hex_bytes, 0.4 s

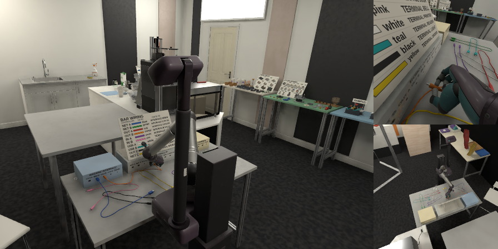R -195 854 1477, -31 87 38, 77 0 64, 0, tips 18 35 106, 19 56 108, 6 45 62, -10 43 56, -22 41 51. Base. Camera 901, 1 34 94, 100 -4 0

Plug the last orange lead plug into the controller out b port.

8287F78587C57A2873FFF7EC7938407E385783B8008008008008008007FA80D7FF800800800
